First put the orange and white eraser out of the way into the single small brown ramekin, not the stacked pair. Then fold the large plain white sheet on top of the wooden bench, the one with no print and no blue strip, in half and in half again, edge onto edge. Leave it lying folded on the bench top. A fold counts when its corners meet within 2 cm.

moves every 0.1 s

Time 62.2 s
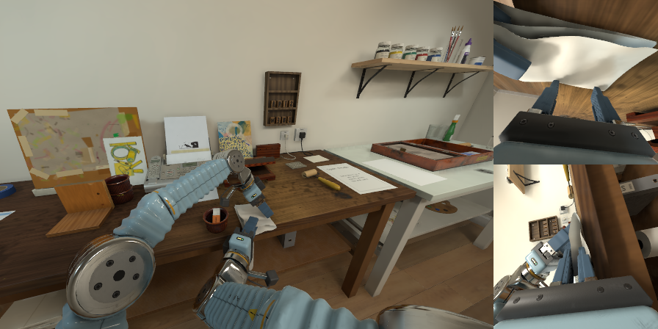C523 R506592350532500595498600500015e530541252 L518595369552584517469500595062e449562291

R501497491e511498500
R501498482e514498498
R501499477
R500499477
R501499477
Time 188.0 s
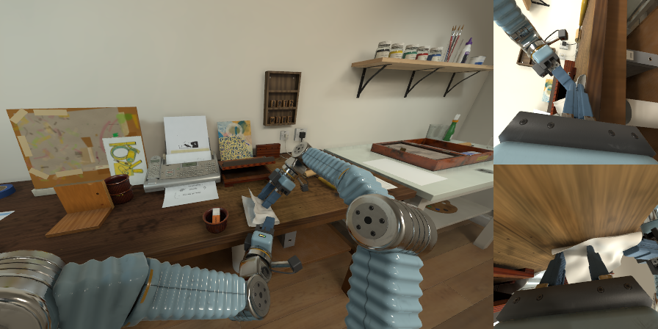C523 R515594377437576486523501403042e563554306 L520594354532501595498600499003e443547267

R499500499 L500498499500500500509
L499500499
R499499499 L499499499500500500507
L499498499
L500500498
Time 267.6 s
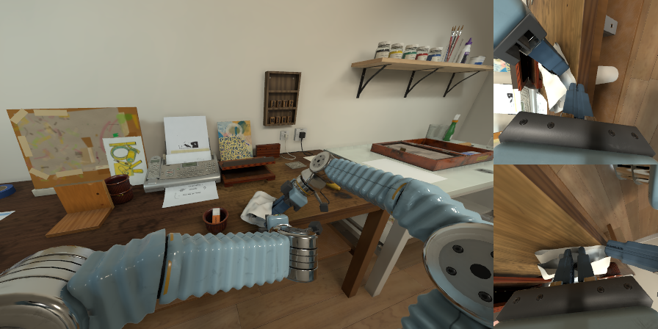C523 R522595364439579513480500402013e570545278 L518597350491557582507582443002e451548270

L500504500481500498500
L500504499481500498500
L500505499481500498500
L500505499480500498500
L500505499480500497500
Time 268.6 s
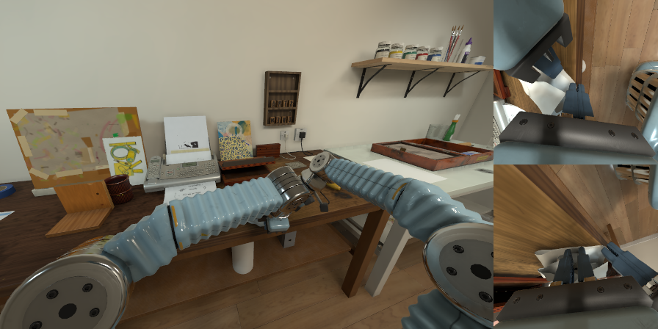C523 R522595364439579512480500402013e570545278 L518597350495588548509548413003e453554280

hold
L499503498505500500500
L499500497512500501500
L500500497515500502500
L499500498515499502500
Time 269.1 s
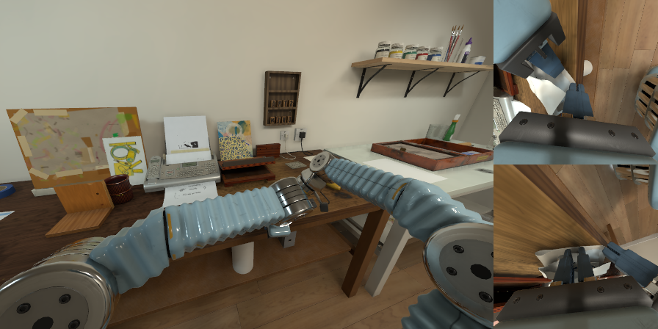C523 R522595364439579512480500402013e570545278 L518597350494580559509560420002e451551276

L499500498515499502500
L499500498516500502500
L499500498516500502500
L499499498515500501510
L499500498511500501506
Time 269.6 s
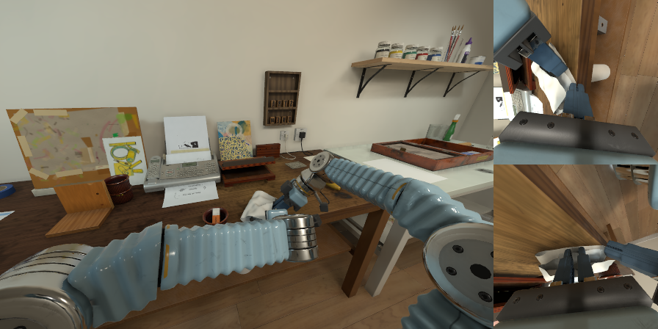C523 R522595364439579512480500402013e570545278 L518597349492562578507578438006e451548270

L499500498506499501507
L499500498
L499500498502500500507
hold
L500500498502500500500
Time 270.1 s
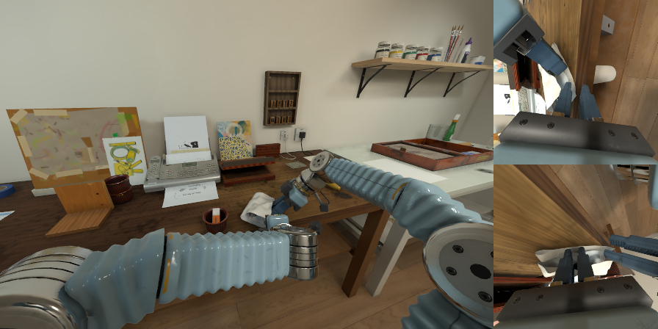C523 R522595364439579512480500402013e570545278 L518597349491557582506582444019e451547269

L501496494504500500500
L501493489507500501500
L500492487510500501500
L500493489513500501512
L501495491516500502500
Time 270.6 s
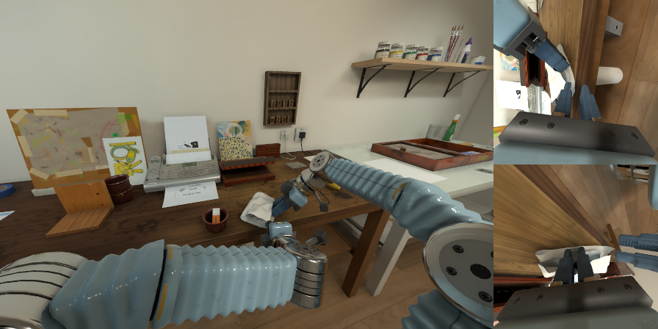C523 R522595364439579512480500402013e570545278 L518595345491545589505589455025e452546265

L500496493518499502517
L500497493520499502500
L500498493522500502510
L501498493522500503500
L500498493521500502500
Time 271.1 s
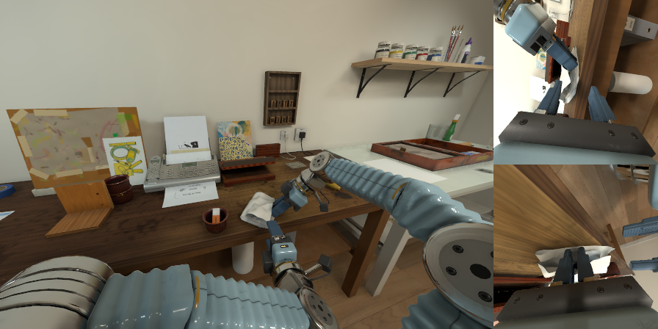C523 R522595364439579512480500402013e570545278 L519595342489516598502599484052e459546265

L500498495514500501500
L500498497
hold
hold
L497496501500510500497
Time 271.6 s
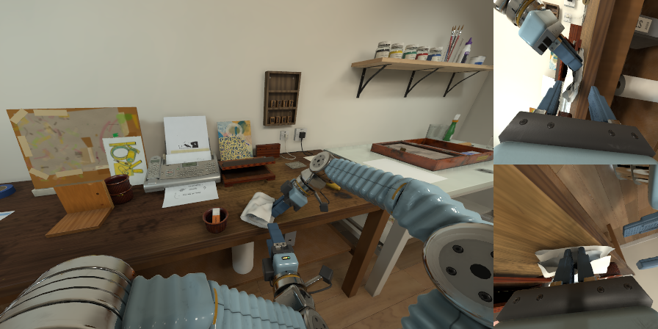C523 R522595364439579512480500402013e570545278 L519594341489500599501600500052e462547266

L495494503501520500500
L493494503500525500500
L495494503500525500500
L497495504500520500500
L498496505500514501500
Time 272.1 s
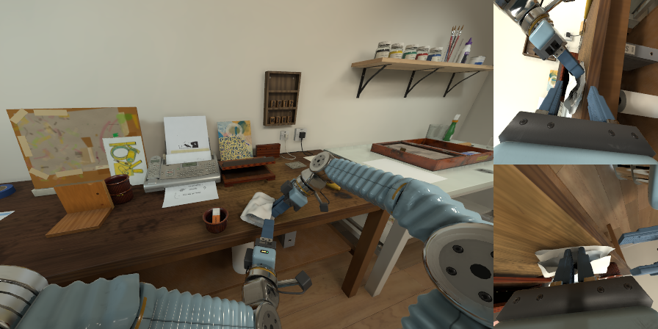C523 R522595364439579512480500402013e570545278 L517592343524499597501600501049e445544260

L501497507
L501498508
L502497508
L501496507
L501494504
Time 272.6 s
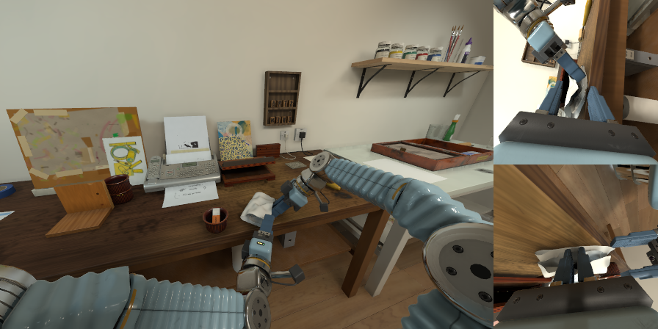C523 R522595364439579512480500402013e570545278 L518591347530500595500600500049e443544261

L500493502
L500492501
L500492501
L501492502
L501493503
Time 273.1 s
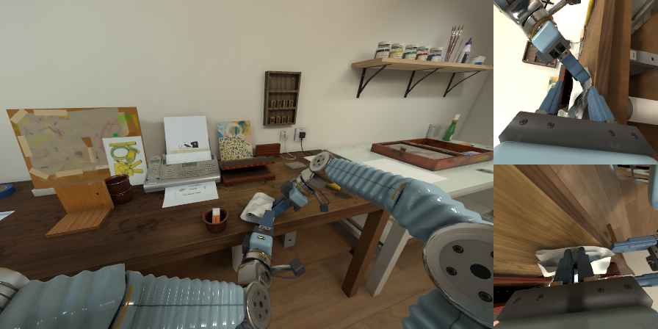C523 R522595364439579512480500402013e570545278 L518588348530500595500600500049e442544260

L501494504
L501495504
L501496504
L501496504
L501497503
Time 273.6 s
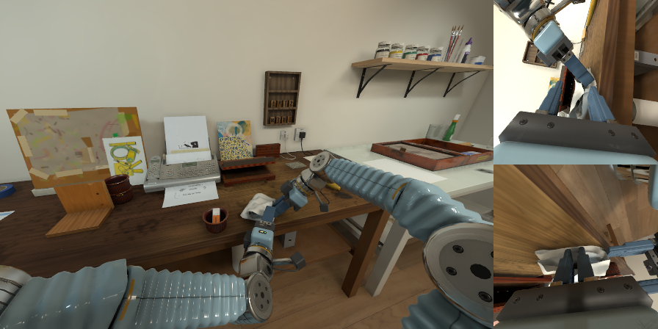C523 R522595364439579512480500402013e570545278 L519587351530500595500600500048e442544261

L500498501
hold
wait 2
L500497501
L501497502
L501497503
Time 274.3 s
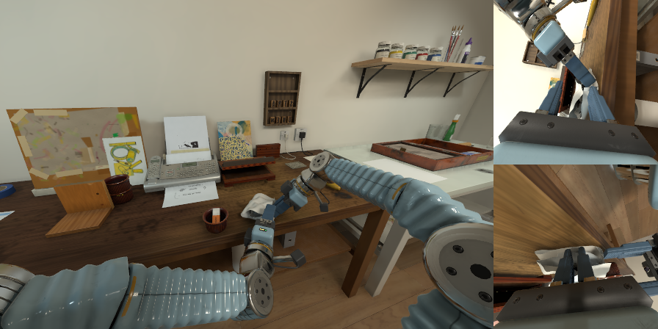C523 R522595364439579512480500402013e570545278 L519586351530500595500600500048e443544262

L501497503
hold
hold
hold
L498499496
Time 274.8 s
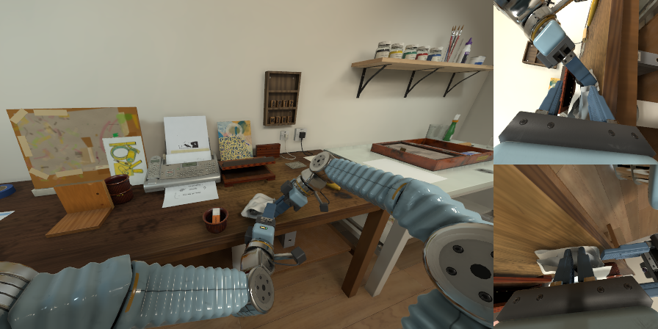C523 R522595364439579512480500402013e570545278 L520586353530500595500600500048e443544262

L497500492500501499503
L496501489
L496501489500500500500
L496501489
L496501488500500500508
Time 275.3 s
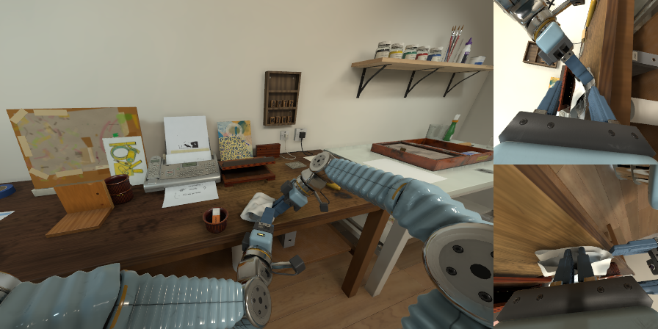C523 R522595364439579512480500402013e570545278 L518587348530500595500600500058e441544260

L496500488
L496500488500500500506
L496499487
L496500487
L497499492
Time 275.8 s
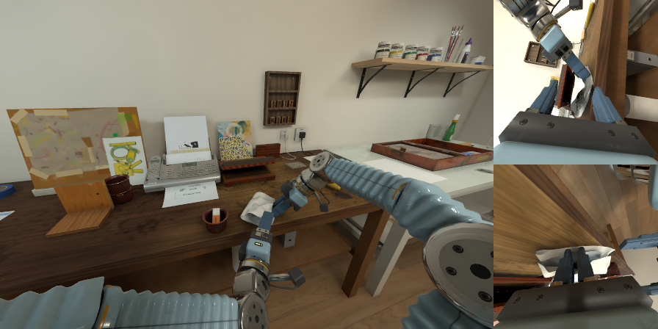C523 R522595364439579512480500402013e570545278 L516588342531500595500600500065e440542256

hold
hold
hold
R499500503
R499500507
R500500510
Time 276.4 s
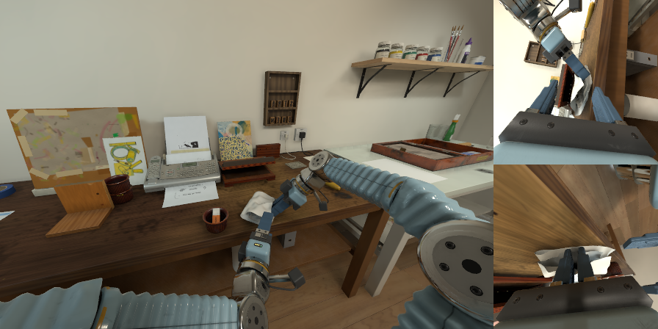C523 R522595366439579512480500402013e570545279 L516588342531500595500600500065e440542255

R500500511
R500500510
R499500510
R500500510500501500500
R500500511
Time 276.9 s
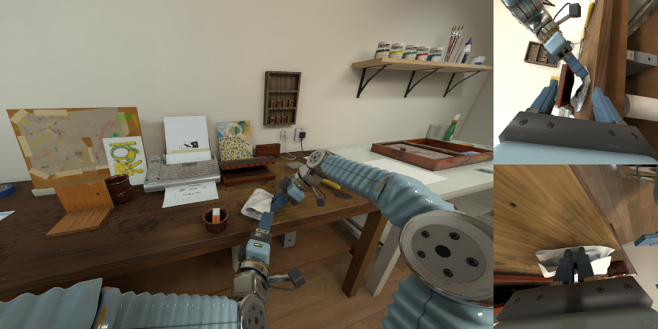C523 R523595371439579512480500402013e569546284 L516588342531500595500600500065e440542255

R500500510
R499500509
R499500506
hold
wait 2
R501497499
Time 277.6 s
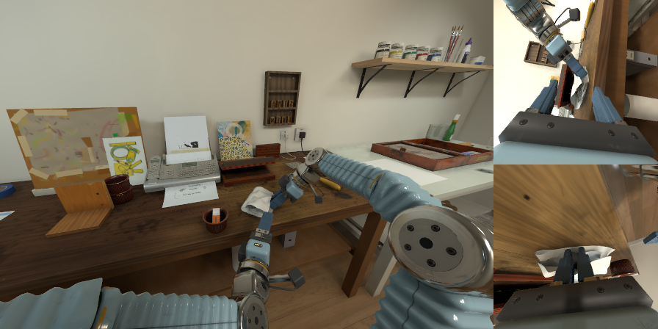C523 R522595374439579512480500402013e568547288 L516588342531500595500600500065e440542255

R503493498
R505490497
R506490495
R507491494
R508491492
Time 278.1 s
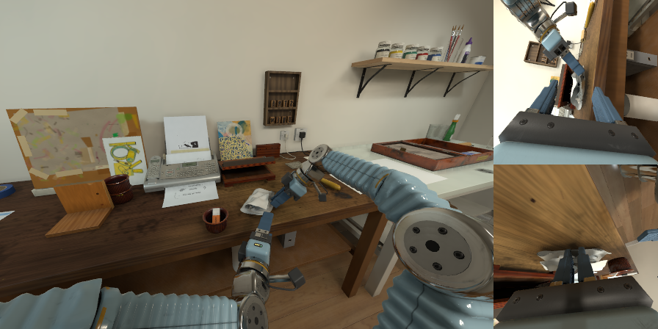C523 R525592373439579513479500402013e568546286 L516588342531500595500600500065e440542255

R509492490
R509493490
R506494493
hold
hold
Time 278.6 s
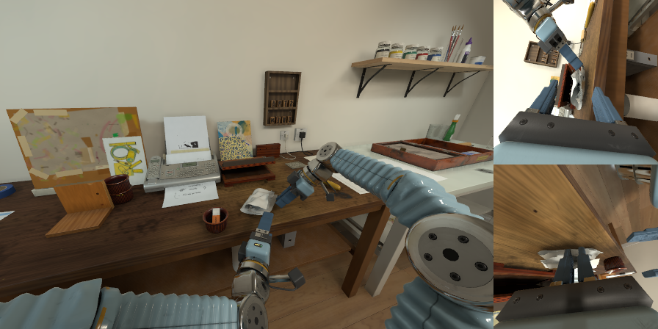C523 R529590370439579513479500402013e569546283 L516588342531500595500600500065e440542255

hold
R506490497500500500521 L496491491500500500507
R512480495500500500540 L492484484500500500514
R517474493500500500533 L489479480
R516475493500500500538 L489480481500500500507
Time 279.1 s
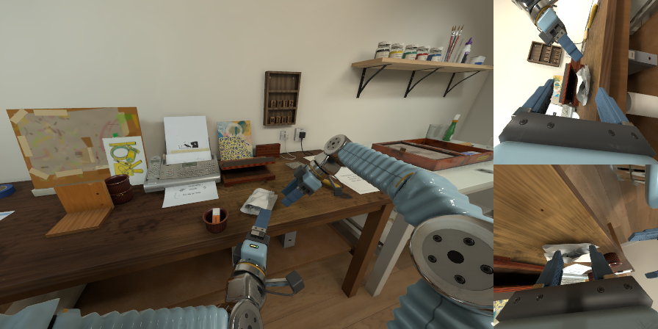C523 R534583368439579512479500402057e570546282 L513582336531500595500600500086e436541249

R516476493 L489480481
R516475493500500500530 L489479480500500500507
R516475493 L489480481
R515477493 L490481482
R510485495 L493487488
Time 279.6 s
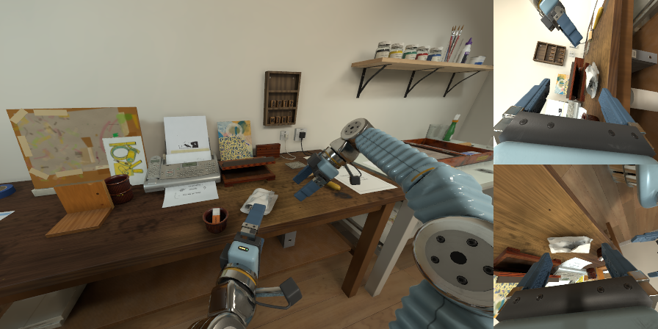C523 R541573366439579513479500402094e570546281 L509574328531500595500600500093e428541235

hold
R499498499
hold
hold
R500498499
hold
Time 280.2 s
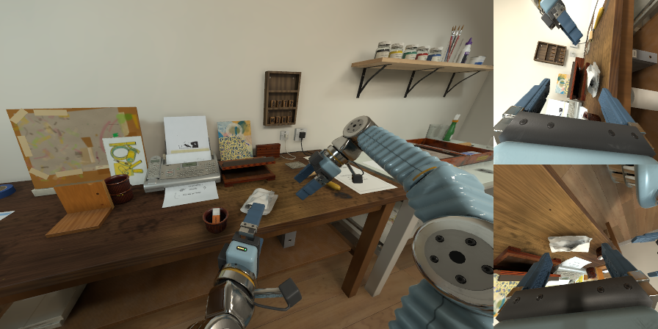C523 R542571365439579512479500402094e570546281 L508573327531500595500600500093e427541233

hold
hold
hold
hold
hold
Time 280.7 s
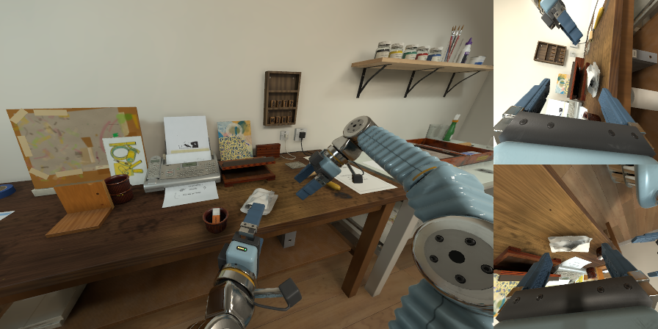C523 R542571365439579512479500402094e570546281 L508573327531500595500600500093e427541233

hold
hold
hold
hold
hold
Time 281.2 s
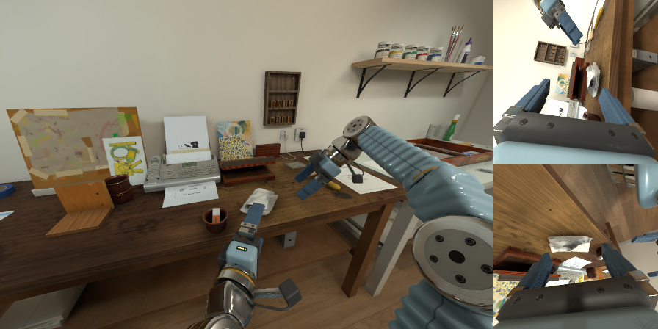C523 R542571365439579512479500402094e570546281 L508573327531500595500600500093e427541233

done
